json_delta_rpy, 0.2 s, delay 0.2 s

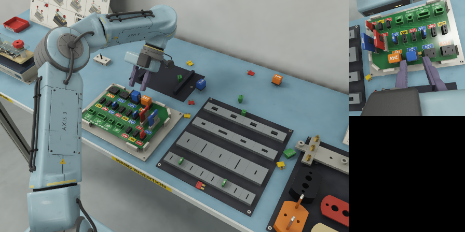R 531 152 70, -67 0 -75, 0 100 0, 31. Camera 12 -327 703, 55 39 -74, 53 -84 -5

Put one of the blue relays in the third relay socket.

{"arm": {"position": {"x": -4.4, "y": 2.6, "z": 2.1}, "rotation": {"roll": 7.8, "pitch": -7.7, "yaw": 11.5}, "grip": 0.00}}
